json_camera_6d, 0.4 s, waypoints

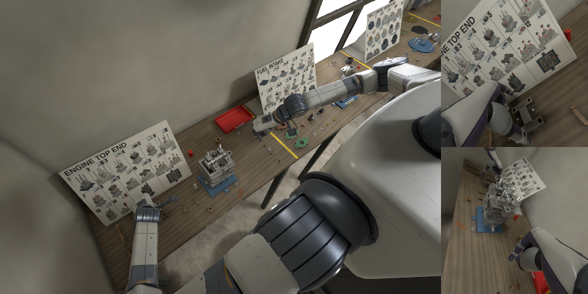R 169 -35 946, 0 54 84, -100 -3 3, 0, tips 8 53 120, 18 43 121, 6 46 65, -10 43 56, -22 42 51. L -275 249 874, 1 54 84, 60 67 -44, 64, tips 15 7 125, 15 -100 125, 6 -43 74, -10 -40 66, -21 -39 60. Base. Camera 950, 0 -54 -84
{"right": {"position": [0.169, -0.035, 0.946], "rotation": [-0.041, 0.842, -0.537, -0.999, -0.032, 0.026], "gripper": 0.000, "thumb": [0.008, 0.053, 0.120], "index": [0.018, 0.043, 0.121], "middle": [0.006, 0.046, 0.065], "ring": [-0.010, 0.043, 0.056], "little": [-0.022, 0.042, 0.051]}, "left": {"position": [-0.275, 0.249, 0.874], "rotation": [0.798, -0.509, 0.323, 0.602, 0.669, -0.435], "gripper": 0.064, "thumb": [0.015, 0.007, 0.125], "index": [0.015, -0.100, 0.125], "middle": [0.006, -0.043, 0.074], "ring": [-0.010, -0.040, 0.066], "little": [-0.021, -0.039, 0.060]}, "base": [0.000, 0.000, 0.000]}

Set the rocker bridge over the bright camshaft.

{"right": {"position": [0.169, -0.035, 0.946], "rotation": [-0.041, 0.842, -0.538, -0.999, -0.032, 0.026], "gripper": 0.000, "thumb": [0.016, 0.060, 0.118], "index": [0.019, 0.037, 0.118], "middle": [0.006, 0.046, 0.063], "ring": [-0.011, 0.043, 0.056], "little": [-0.022, 0.042, 0.051]}, "left": {"position": [-0.279, 0.260, 0.885], "rotation": [0.798, -0.508, 0.325, 0.603, 0.670, -0.433], "gripper": 0.064, "thumb": [0.015, 0.006, 0.124], "index": [0.015, -0.100, 0.125], "middle": [0.006, -0.043, 0.075], "ring": [-0.010, -0.040, 0.066], "little": [-0.021, -0.039, 0.060]}, "base": [0.000, 0.000, 0.000]}
